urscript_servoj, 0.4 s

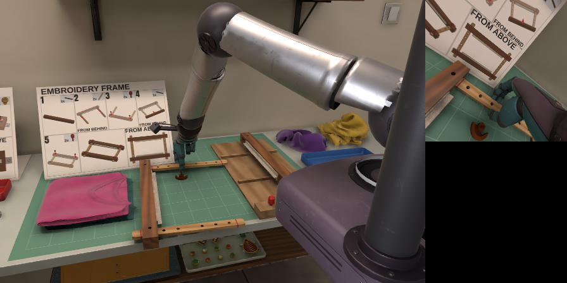R joints -32 74 -26 70 22 8 18, 700 169 23, -2 1 -100, 99 -13 -2, 19, tips 15 29 124, 24 63 125, 6 63 125, -10 43 56, -22 42 51. Torso joints 771. Base. Camera -244 441 538, 85 -35 -40, -37 -93 2
servoj([-0.5646, 1.2864, -0.4463, 1.2237, 0.3859, 0.1429, 0.3147])
rq_move(206)
set_thumb([0.015, 0.029, 0.124])
set_index([0.024, 0.063, 0.125])
set_middle([0.006, 0.063, 0.125])
set_ring([-0.010, 0.043, 0.056])
set_little([-0.022, 0.042, 0.051])
set_torso([0.771])
set_base([0.000, 0.000, 0.0000])

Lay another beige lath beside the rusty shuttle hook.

servoj([-0.5861, 1.2972, -0.4653, 1.2056, 0.3928, 0.1601, 0.3334])
rq_move(245)
set_thumb([0.017, 0.051, 0.117])
set_index([0.022, 0.051, 0.121])
set_middle([0.006, 0.052, 0.120])
set_little([-0.021, 0.041, 0.051])
